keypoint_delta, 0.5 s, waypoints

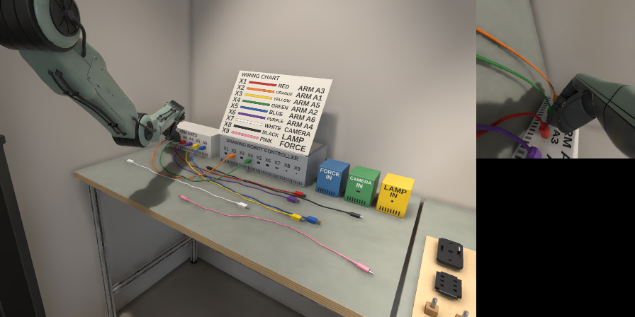R -282 432 1370, 34 71 61, -87 -2 50, 2, tips 22 42 148, 21 71 151, 8 54 76, -13 52 67. Base. Camera 493, 2 36 93, 100 -4 0

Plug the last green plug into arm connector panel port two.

R500500500504500498496500502t500499500i500501500m500500500r500499502 B500500499
